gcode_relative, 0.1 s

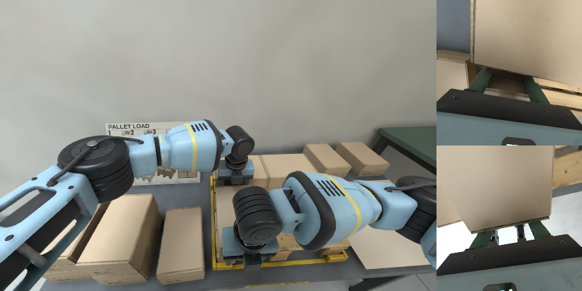R 348 -56 152, -1 -1 -100, 10 -100 1, 70. L 560 -36 157, 2 0 -100, 10 -100 0, 70. Base. Camera 205 3 616, 80 3 -60, 4 -100 0

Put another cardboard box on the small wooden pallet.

T1 G91 G1 X0.3 Y-0.4 Z-1.3 A0.0 B0.0 C0.0 S70.0
T2 G91 G1 X0.2 Y0.0 Z-1.3
